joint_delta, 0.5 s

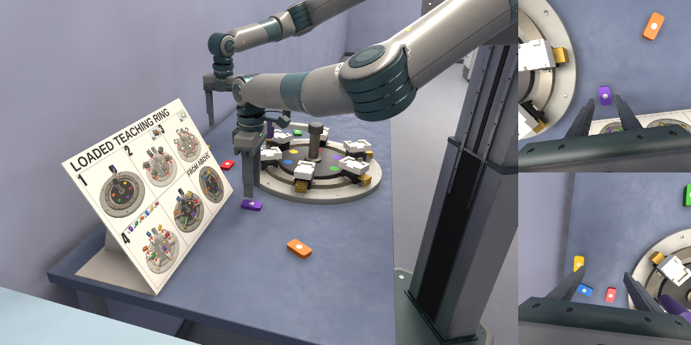R joints 51 44 -65 82 -116 83 -33, 627 -358 108, -1 1 -100, -91 40 2, 92. L joints 58 13 -87 76 -119 79 39, 595 15 62, -1 0 -100, 44 90 0, 48. Torso joints 931. Base. Camera 730 850 546, -16 -87 -46, -98 18 1

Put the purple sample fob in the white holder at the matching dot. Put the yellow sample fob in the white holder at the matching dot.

R520401489261491422369500 L488497495483484479500500 B500500500
